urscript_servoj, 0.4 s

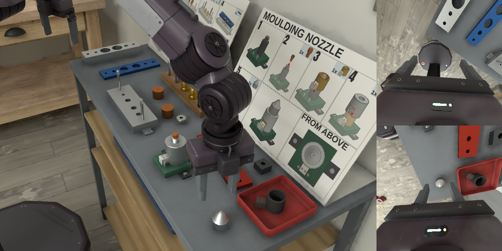R joints 6 127 -85 83 -14 44 -148, 97 -744 88, 0 0 -100, 78 -63 0, 51. L joints 115 8 -106 108 -71 19 -170, 374 -32 129, 0 0 -100, 0 -100 0, 110. Torso joints 720. Base. Camera -350 -953 611, 68 42 -60, 53 -85 1
servoj([0.1088, 2.2250, -1.4779, 1.4468, -0.2502, 0.7671, -2.5841]) # right
rq_move(136) # right
servoj([1.9985, 0.1469, -1.8428, 1.8929, -1.2392, 0.3358, -2.9680]) # left
rq_move(0) # left
set_torso([0.720])
set_base([0.000, 0.000, 0.0000])

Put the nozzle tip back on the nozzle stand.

servoj([0.0870, 2.0936, -1.5264, 1.3332, -0.1640, 0.7505, -2.6849]) # right
rq_move(129) # right
set_base([0.000, 0.000, 0.0004])
